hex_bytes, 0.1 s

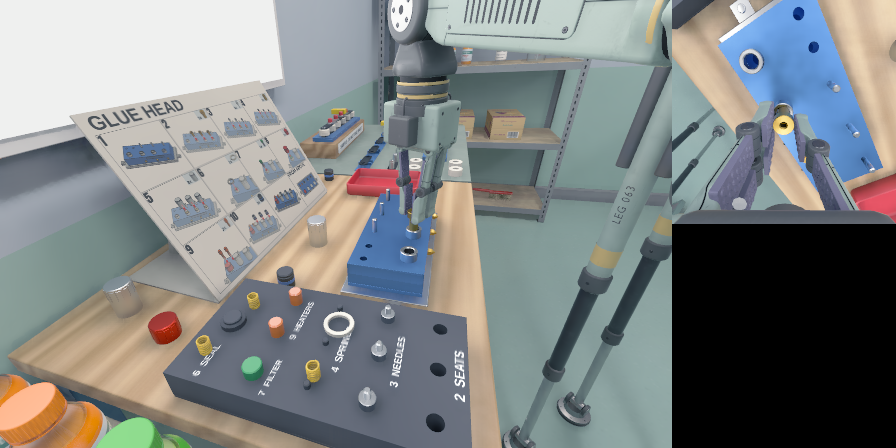R 106 212 430, 0 100 0, -67 0 74, 19. Base. Camera 277, -3 48 88, 100 6 0

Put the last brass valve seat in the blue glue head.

80280181E800800800EA5800800800
